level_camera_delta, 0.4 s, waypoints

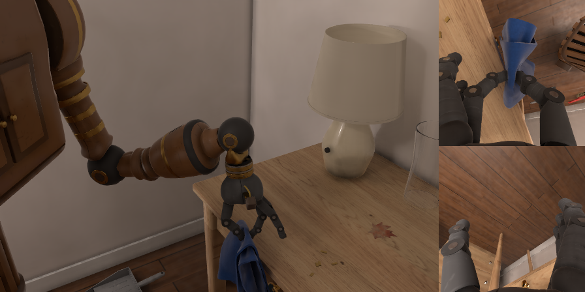R 1 704 275, 0 100 0, 27 0 96, 126, tips 0 -75 145, 23 74 147, 0 74 147, -23 74 147. L 52 651 757, 10 98 -16, -99 8 -12, 3, tips 0 11 145, 23 -77 145, 0 -10 146, -23 -78 145. Camera 722, -1 49 87, 100 1 0

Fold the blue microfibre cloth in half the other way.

R500500500 L533513544509499505497t500485493i500500500m500522488r500500500
